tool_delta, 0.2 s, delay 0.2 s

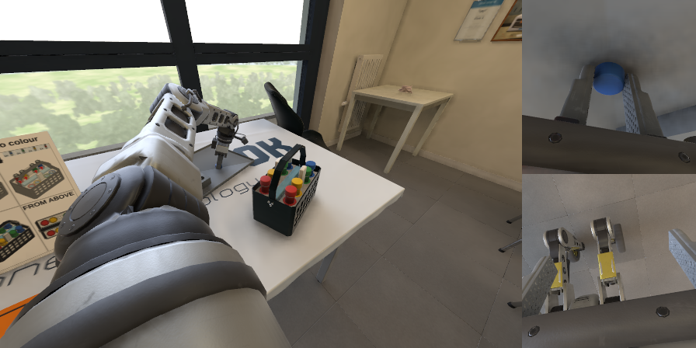R 369 143 -91, 0 100 0, 53 0 -85, 110. L -185 417 652, -30 95 -1, 6 1 -100, 29. Base. Head 58 36. Camera 1190, 0 59 81, 100 0 0

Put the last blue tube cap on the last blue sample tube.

L494500483500500500471 E500500
